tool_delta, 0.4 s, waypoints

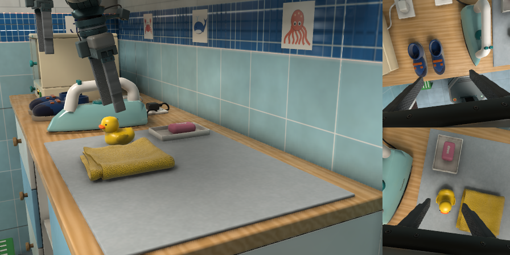R -191 180 954, 18 98 10, 48 0 -88, 88. L -443 66 1248, 0 100 0, 45 0 -89, 128. Camera 287, 0 25 97, 100 1 0

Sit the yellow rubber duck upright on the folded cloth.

R500500532500501500496 L500500500500500500500
